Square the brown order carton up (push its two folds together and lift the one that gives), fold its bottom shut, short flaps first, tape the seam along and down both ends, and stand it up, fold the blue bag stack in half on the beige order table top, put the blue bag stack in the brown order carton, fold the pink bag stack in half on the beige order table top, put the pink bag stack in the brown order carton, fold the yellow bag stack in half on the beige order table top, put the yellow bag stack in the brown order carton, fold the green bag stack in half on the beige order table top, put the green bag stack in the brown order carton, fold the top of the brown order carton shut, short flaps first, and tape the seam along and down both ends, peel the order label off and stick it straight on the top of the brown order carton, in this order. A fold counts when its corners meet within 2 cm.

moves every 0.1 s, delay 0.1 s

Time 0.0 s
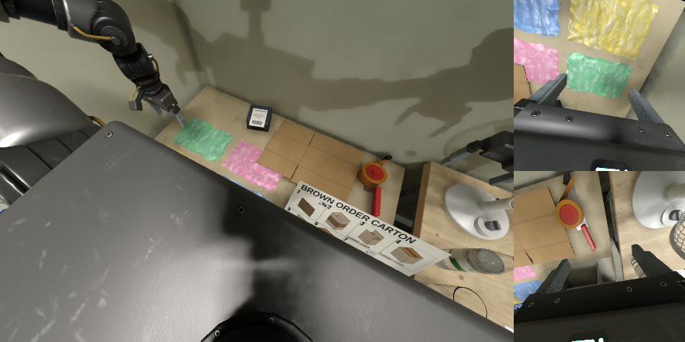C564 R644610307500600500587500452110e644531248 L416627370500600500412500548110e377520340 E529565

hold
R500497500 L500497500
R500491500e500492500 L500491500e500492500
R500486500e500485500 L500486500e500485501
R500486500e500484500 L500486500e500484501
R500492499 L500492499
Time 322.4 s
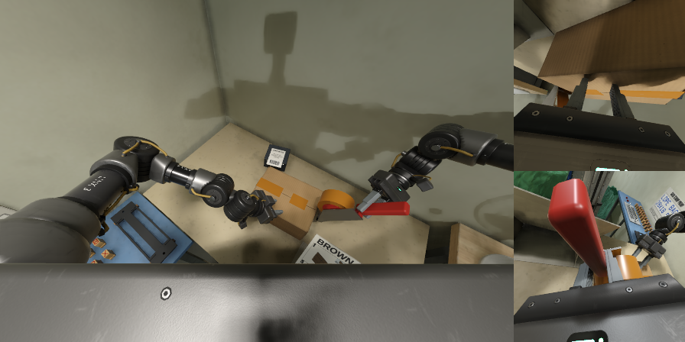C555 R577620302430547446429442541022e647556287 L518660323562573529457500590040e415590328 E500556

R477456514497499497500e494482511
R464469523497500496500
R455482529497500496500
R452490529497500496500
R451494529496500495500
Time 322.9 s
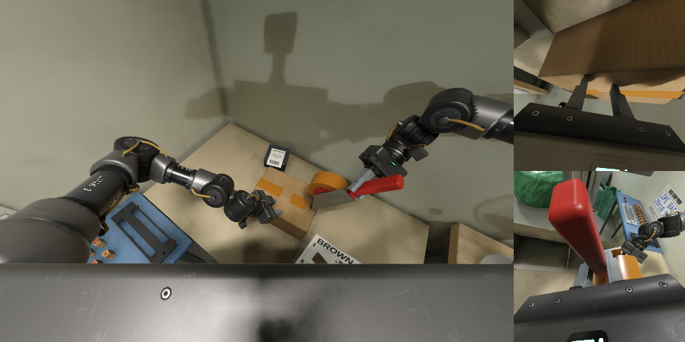C555 R559605312435550442424451543022e639552300 L518660322562573529457500590040e416590327 E500556

R451495530496501495500
R451496531497501495500
R451496530497500496500
R451497529497500496500
R451498529497500495500
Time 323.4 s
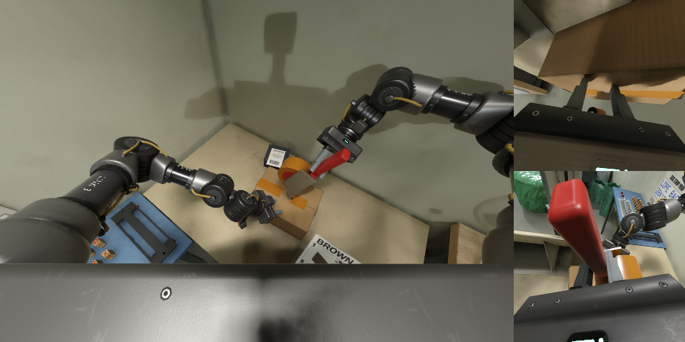C555 R534603327441552439420462546022e618553321 L518660322562573529457500590040e416590327 E500556

R451499530498501495500
R450500531498500496500
R451501530497500496500
R451501530497500495500
R451501531498501495500
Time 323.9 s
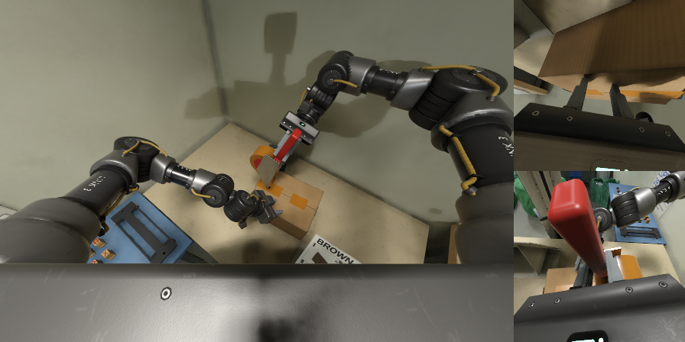C555 R508603341446554436416473548022e586548336 L518660322562573529457500590040e416590327 E500556

R452503529498501495500
R458515526498500496500e423492505
R467529521498500496500
R482545514498500496500
R496551507 L500508501
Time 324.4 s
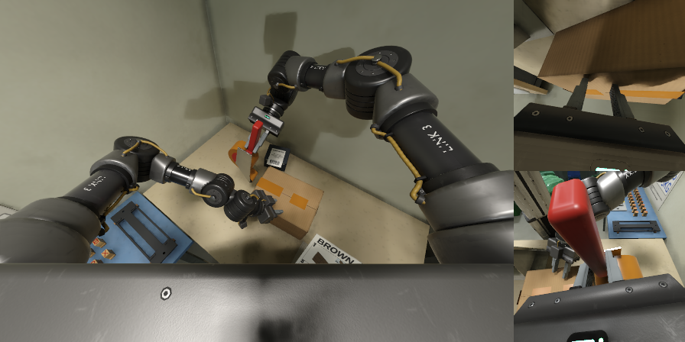C555 R489613352450555433414482549022e550548338 L518660322562573529457500590040e416590327 E500556

R509546499500501499500
R515532494500501499500
R518517493
R516506493
R511499496
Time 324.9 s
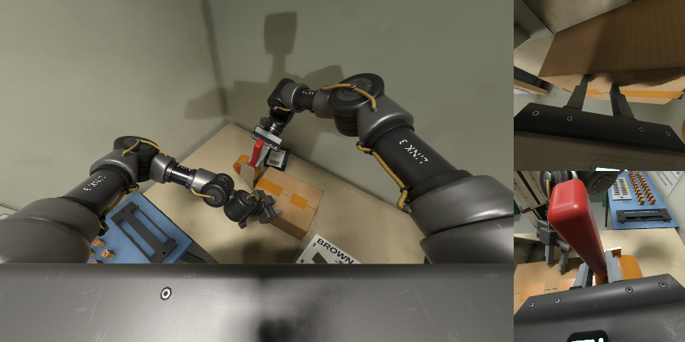C555 R494628350450556434415482549022e554557338 L518660322562573529457500590040e416590327 E500556

R507495497
R505487498
R504480499
R504476499
R504476499
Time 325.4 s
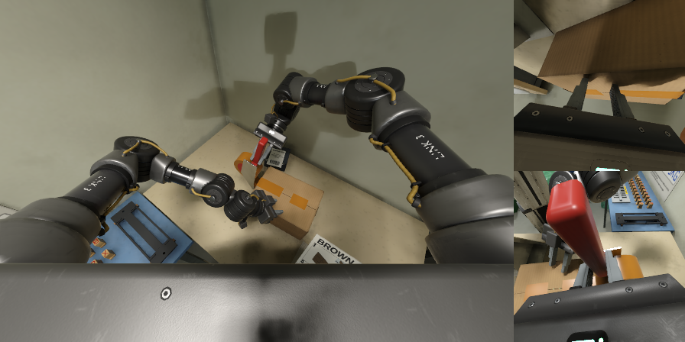C555 R495621349449556434415481549022e559553339 L518660322562573529457500590040e416590327 E500556

R504479499
R503484499
R503488499
R504492499
R507496498500500501500
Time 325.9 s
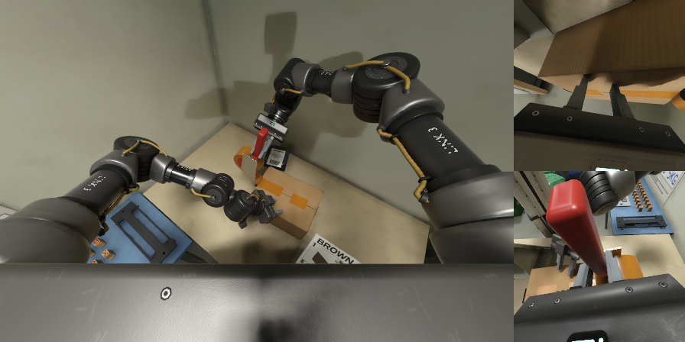C555 R496613349451556433414484549022e560547339 L518660323562573529457500590040e416590328 E500556

R511498496501500502500
hold
hold
hold
hold
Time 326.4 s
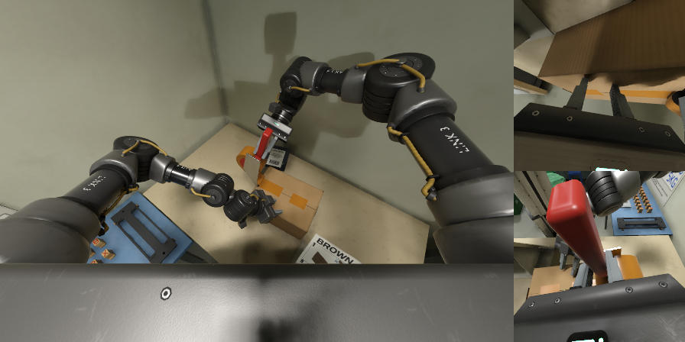C555 R498612348450556434415482549022e565547339 L518660323562573529457500590040e416590328 E500556

R510502495500500502500
R521502489502500505500
R528502486503500506500
R528503486503500506500
R526503486503500506500
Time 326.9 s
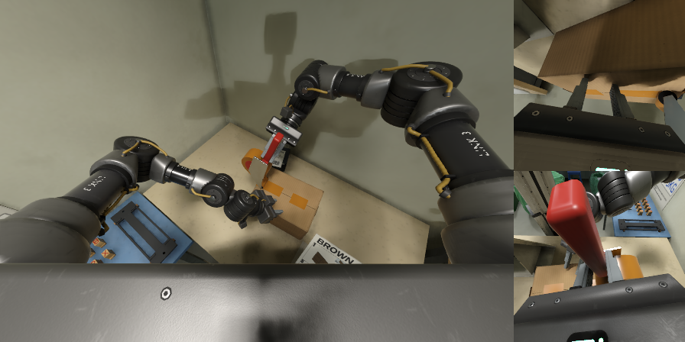C555 R507612343446555436416473548022e582551337 L518660323562573529457500590040e415590328 E500556

R526503486502500505500e540516488
R526503485502500505500e539512487
R527503486502500505500e537509485
R526503486502500505500
R526503486502500505500
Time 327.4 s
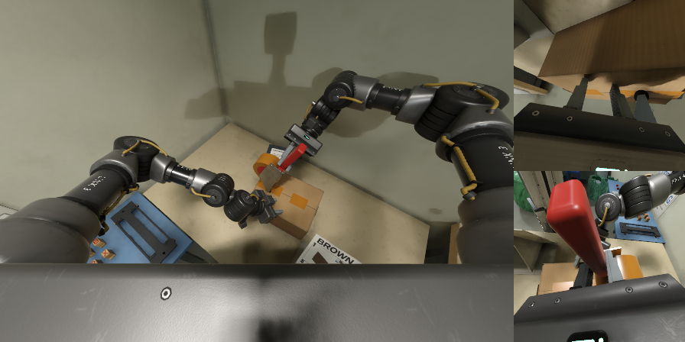C555 R520613335440553439420463546022e603557330 L518660323562573529457500590040e416590328 E500556

R525504486503500505500
R526504486503500505500
R526504486502500505500
R524504487502500504500
R515503492501500502500
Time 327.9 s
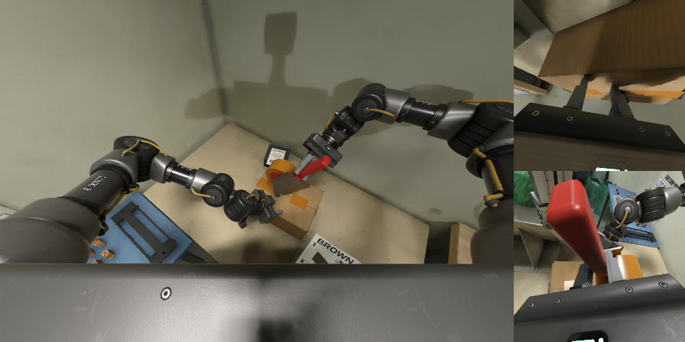C555 R532615328435550442424452544022e619560320 L518660323562573529457500590040e416590328 E500556

hold
hold
hold
R510502495500500502500
R521504489502500504500
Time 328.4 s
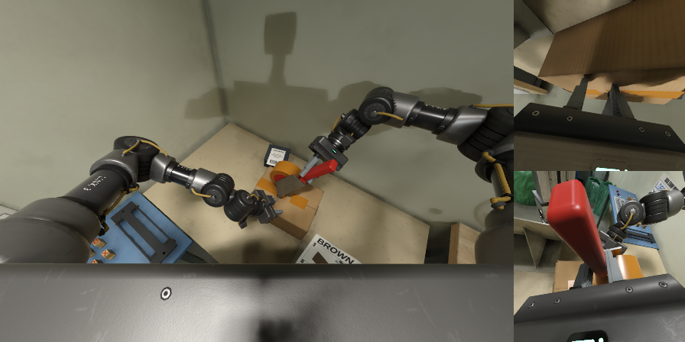C555 R535615326434549443425450543022e622560318 L518660322562573529457500590040e416590328 E500556

R527505486503500505500
R526505486502500505500
R524505487502499504500
R524505487502499504500
R525505486502500504500
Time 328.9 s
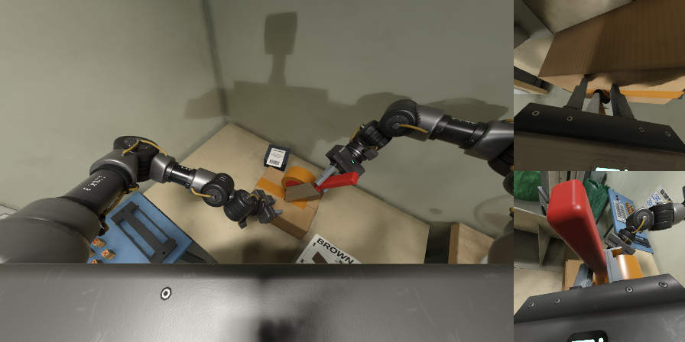C555 R548617319430546445430441540022e633561307 L518660323562573529457500590040e416590328 E500556

R526505486502500504500
R526505486502500505500
R525505487502500505500
R524505487502500504500
R525504487502500503500
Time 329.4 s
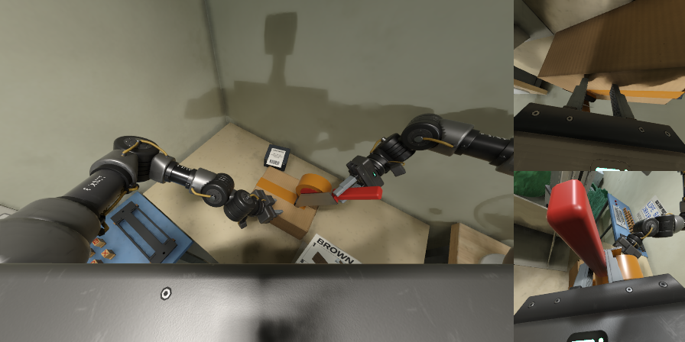C555 R561619311425542448436432537022e642560295 L518660323562573529457500590040e416590328 E500556

R525504487502500503500
R525504486501500502500
R525504486501499502500
R525504487501499502500
R523505488502500504500
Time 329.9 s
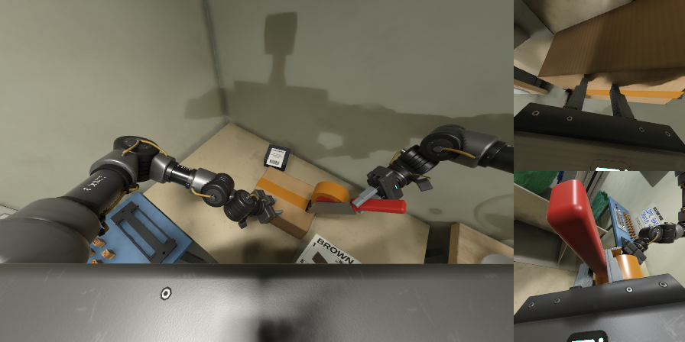C555 R574621304423539449440428534022e647559287 L518660323562573529457500590040e416590328 E500556

R522506488503500505500
R521506489503500506500e505497491
R519505490503500505500e504496492
R513506494503500504500
R506509497
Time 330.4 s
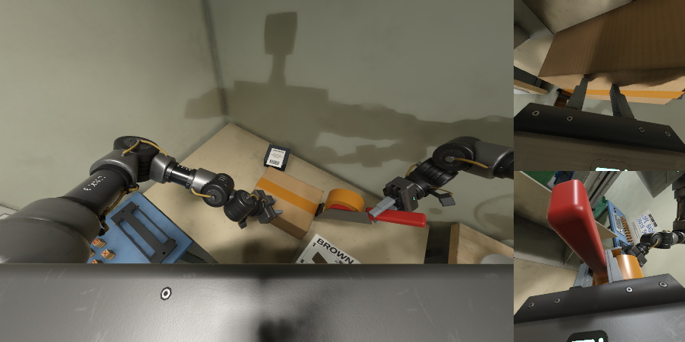C555 R584624298420536451446422531022e649558281 L518660323562573529457500590040e416590328 E500556

R499510502
R493510505
R492510506
R493512506
R495515505
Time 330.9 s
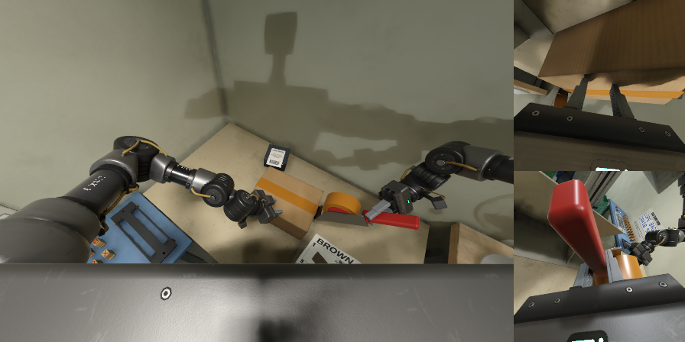C555 R582630299421537450444423532022e647561285 L518660323561573529457500590040e415590328 E500556

R495518504
R496519503
R495517504502500503500
R488504508499500498500
R481490512495500492500
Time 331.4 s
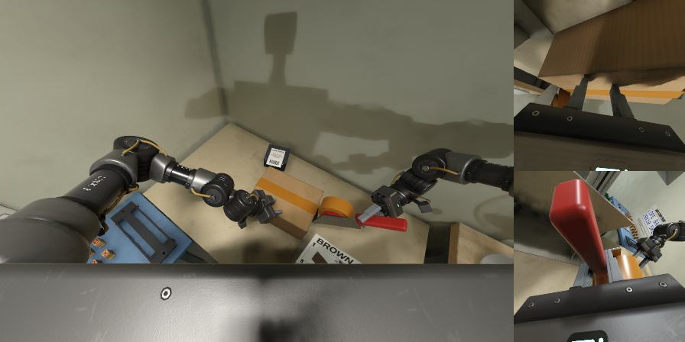C555 R580639300423538449441426534022e644565289 L518660323561573529457500590040e415590328 E500556

R482486511495500492500
R487489508497500495500
R490491507497501496500
R489490507497501495500
R492493506498500497500
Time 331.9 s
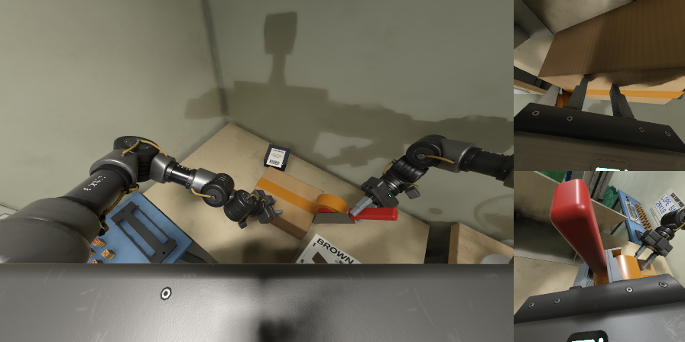C555 R574633304430546445430441540022e643563293 L518660323562573529457500590040e415590328 E500556

hold
hold
hold
R508484495504507504500 L502498503499503504530
R516470490508513505500 L505490506498506507500
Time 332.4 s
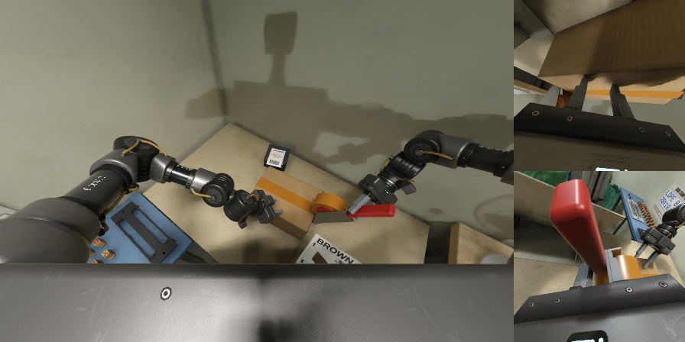C555 R574631303429547447430442542022e645561290 L518659322561574528459500591040e417589328 E500556

R515468488511520505500 L509489509498509510500e530463519
R508475490513524505500 L510494509498511513500e536463517
R502479494513526505500 L509498510498512514500
R501479497514527504500 L508499512497513514500
R503479498514526503500 L507500513497512513500
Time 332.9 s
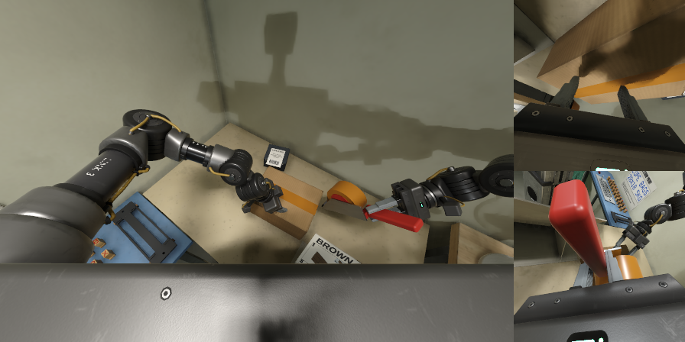C555 R578618300413549491454427551022e656552250 L522656328548587514477497597070e432573336 E500556

R510480496514524501500e498479428 L507500514497512513500
R526486491514516493500e492482436 L507499512498513514500
R541494487512506484500 L509499511498513514500
R548504486506495479500 L508505510498511512500
R547511489500487478500 L506512509498508509500
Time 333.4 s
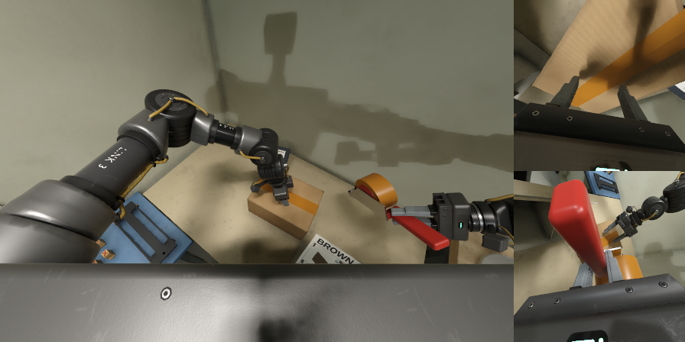C555 R593613295424562519451426545022e654542224 L527657334529596501499499600070e451563336 E500556

R546516491498483477500 L502514507499505505500
R547520492498483475500 L502512503
R548528490501486474500 L509506498
R549536488504490474500e501502503 L520503493
R545547489509497477500 L529503490
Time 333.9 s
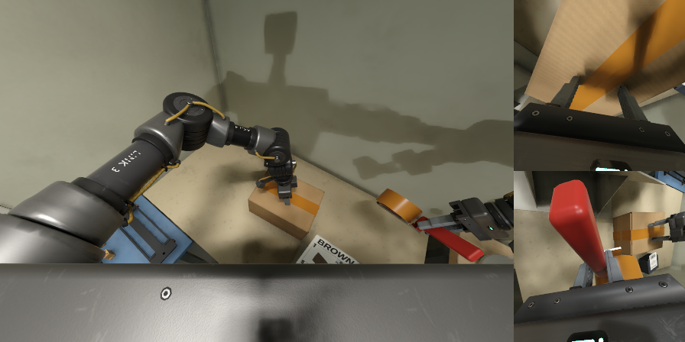C555 R618626289455589503415456529022e657541230 L531661335524597499504500600070e461565333 E500556

R537555492513503482500 L531503490
R528560493516508486500 L530503490
R520560495518510489500 L528503490
R517558496518511489500 L526503491e523511487
R517558495517511487500e504521515 L525501492500500499466e521509488
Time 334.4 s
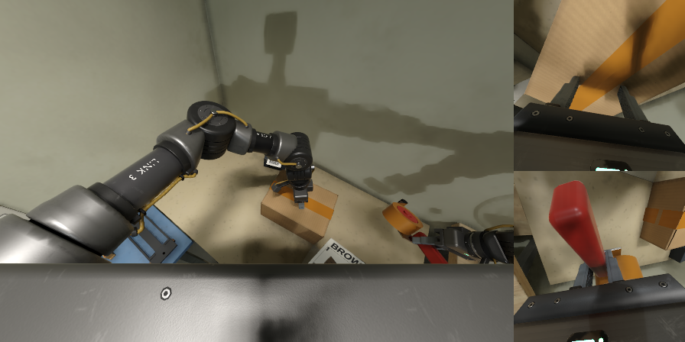C555 R631656287481593531410471532022e656543226 L545661331524597499504500600070e473568327 E500556

R517555497514510484500 L516488496501500500500e510497495
R516552499511508481500 L506472501503501500500
R514550501509506479500e498553573 L491467514509502499500
R511549501507506478500e489568567 L477477528517505500500
R504545499505505483500e484568542 L467486539523507500500
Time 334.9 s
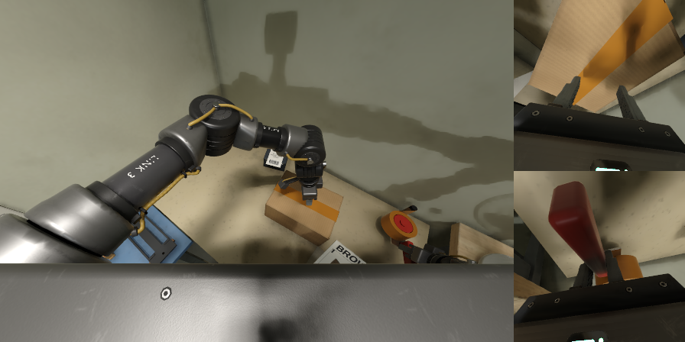C555 R639682287516586549409494541022e655565253 L544650335524596511507487599052e470560329 E500556

R499531498503502491500e487546517 L465491541525508500500
R500515498e494520501 L466493541526508500500
R499506498501500499500 L466494541527509500500
L466499540526508500500
R498500500 L464505540523507500500e464513507
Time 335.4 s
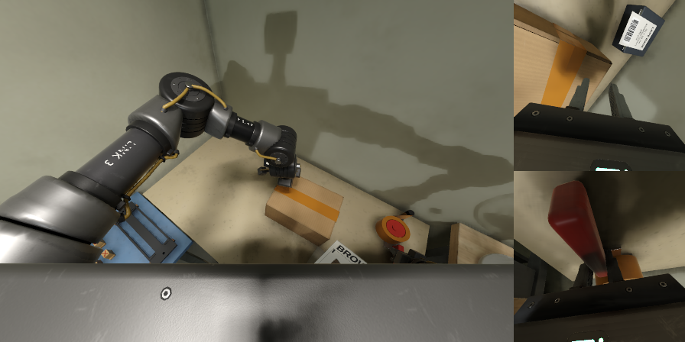C555 R639691287524583551410500543022e652577257 L527647356528582549521445581036e456555335 E500556

L464514537520506500500
R499499501 L466521534517505500500e463523504
L474528528514504500500e466533500
L485536522511503500500e476546494
L493533514507502500500e486541492
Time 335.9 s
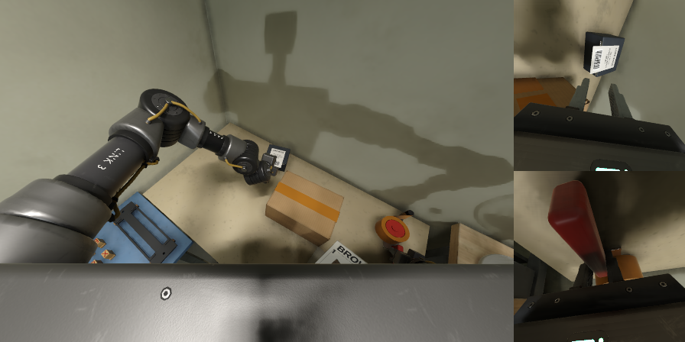C555 R640691287524583551410500543022e652577257 L513659372532566568528425560036e440570336 E500556

R500499500501500500500 L498518507
L500504502501501499500
R500499499 L502500499
hold
hold
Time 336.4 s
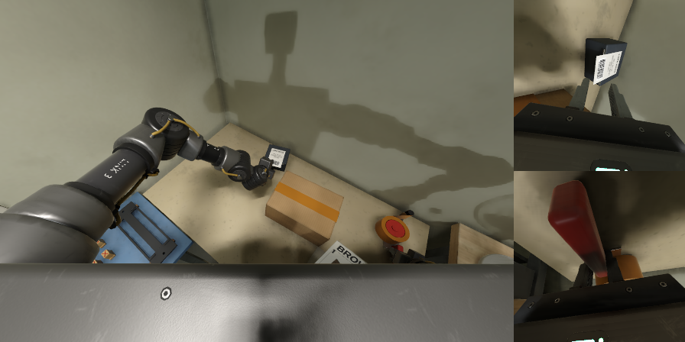C555 R640692287524583551410500543022e652577257 L513664374533564569528423558036e438575334 E500556

hold
hold
R499498500 L500501499
hold
R500498500502500500500
hold
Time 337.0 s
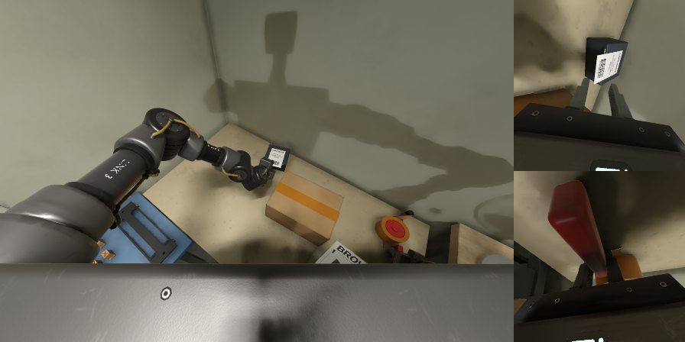C555 R639692287524583550410500543022e652577257 L513664374534564569528423558036e438575334 E500556

hold
R499499501500500500528 L505510512e502513496
R499495501 L510520524e506529490
R500474503501501501500e508477484 L511525527e510533487
R500452507501503504486e513455472 L510522524e515525488
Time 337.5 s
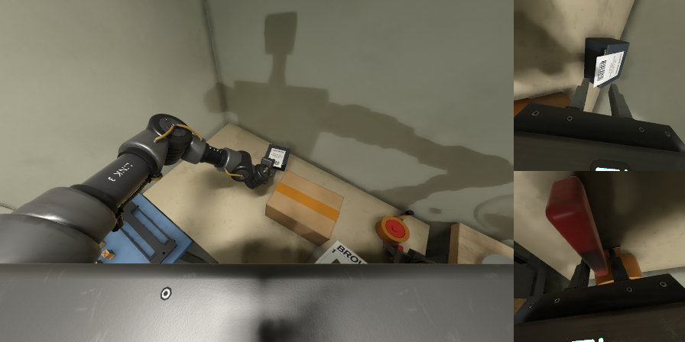C555 R640690287524583551410500543047e653573254 L516669380533564569528423558036e441584331 E500556

R492442515502508513500 L509515517
R481443525504514522500 L506510511500499500464
R473447532505518528500 L502505506
R471450533504519531500 L500500503500500500500
R467451534502520531500 L501489503
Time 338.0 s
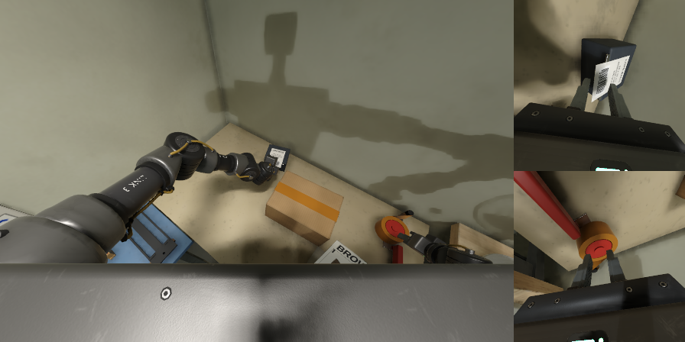C555 R632663298508585552425471560026e657548241 L518676387533565569528424558020e446589329 E500556

R462454532498518529500 L503475508
R455463529491514524500 L504471510
R448472525484511519500 L503470509
R443482519478510514500 L503468508e495477509
R442490516476512511500 L502467506500502499500e493477509
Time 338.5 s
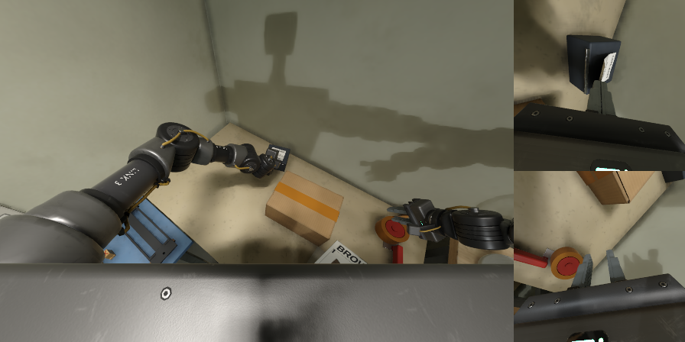C555 R610643312485590541462456581026e657550247 L519663390533564569528424558000e443580333 E500556

R444497517477521510500 L504461498500507499500e486471510
R446501519480530510500 L504456489500512500500e480464511
R448504521483535510500 L506452478500518500500e476458511
R453506519486537509500e474522559 L506455470500521500500
R456507518488538509500 L508462465500524500500
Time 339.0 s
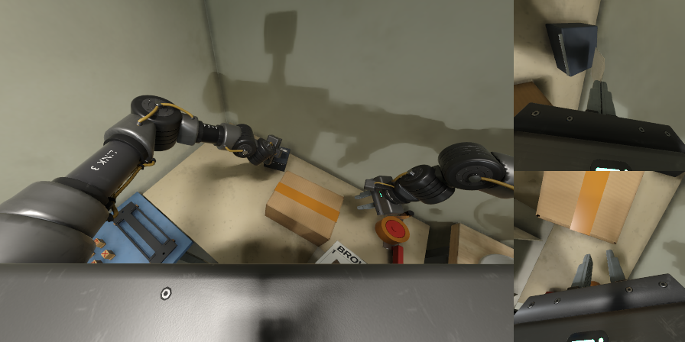C555 R582642321479596517510485598026e647567282 L522641384546564561538423551000e433561337 E500556

R459506517489537508500 L511473462500526500500
R472505511492525506500 L513484461500526499500
L515491461500526499500
L515497460500526500500
R501500498500500500500 L516499458500527500500e500497500
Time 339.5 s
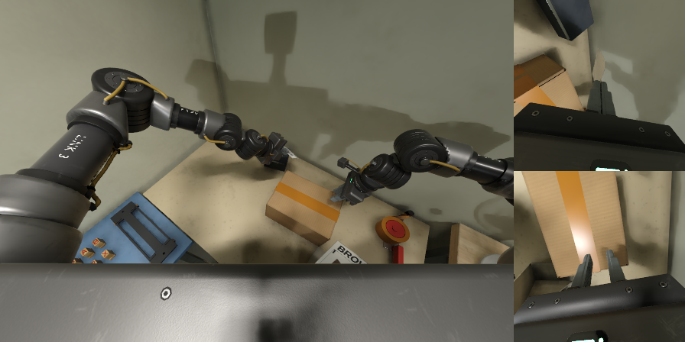C555 R569645327476596514551500586026e641571293 L528631365568564536556423530000e426554338 E500556

L515501458499526499500e503498500
R500500500 L514502460499526499500e508497501
L513503460500526500500
L512502460500526500500
L513500460500526499500
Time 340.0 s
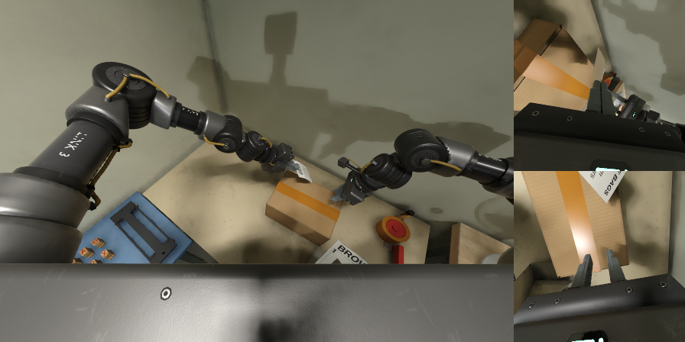C555 R569644327476596514551500586026e640570293 L536630344577564502564423501000e430551338 E500556

L512502460500526500500
L511502459500526500500e525495499
L511502460500526500500
L510502461500525500500
L509502462499524500500
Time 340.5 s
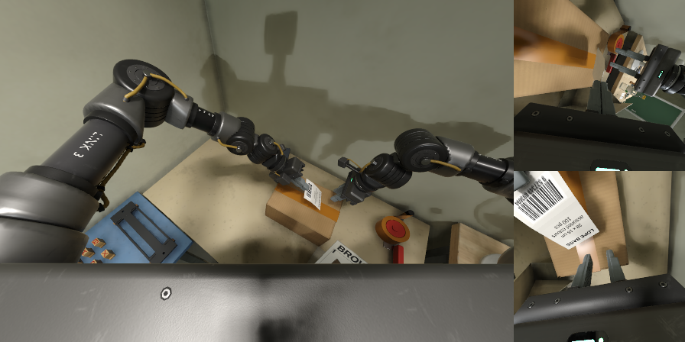C555 R569645327476596514551500586026e640571293 L542633324570563467557422473000e443551338 E500556

L506500475499516500500
L502500489500507500500
hold
hold
hold
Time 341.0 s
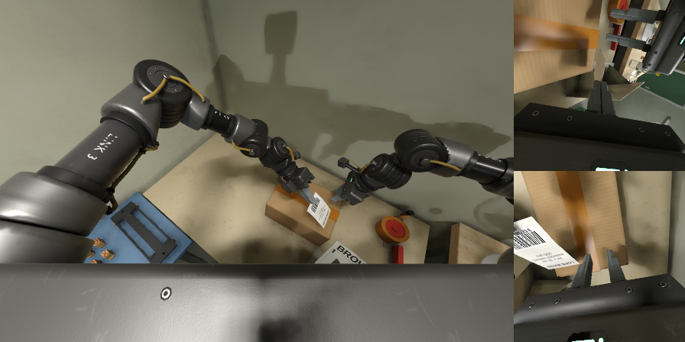C555 R569645327476596514551500586026e640571293 L544633315563563454551422463000e448551337 E500556

hold
L501500500
R501500499 L502500500
R500500499
hold
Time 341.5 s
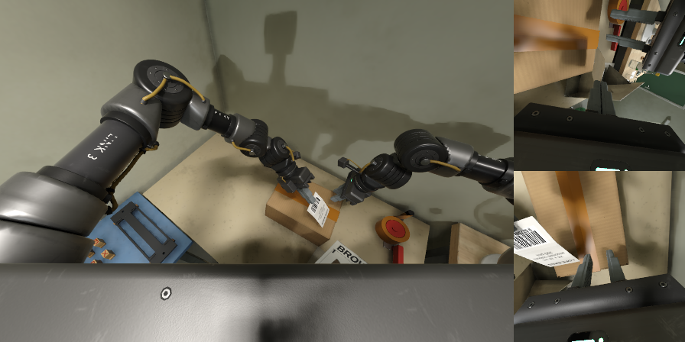C555 R569645327476596514551500586026e640571293 L544633316563563454551422463000e448551337 E500556

hold
hold
L499510501
L497520502e496520499
L491522506e492523500
L485518511e490516501
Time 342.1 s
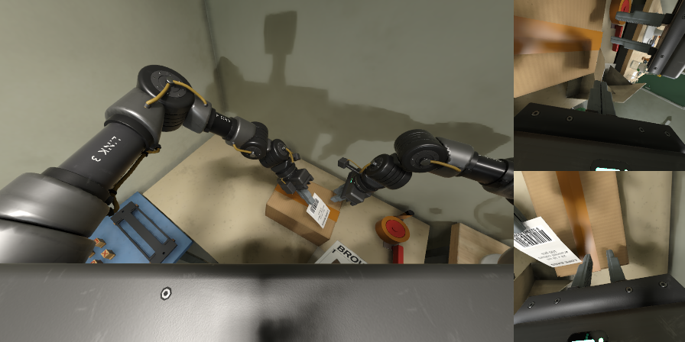C555 R569645327476596514551500586026e640572293 L543638316563563454551422463000e446557337 E500556

L482516512
R497500498 L484517511
R486504490 L487518509
R473509481e486508516 L489519507e491519499
R465511476e480504526 L491519507
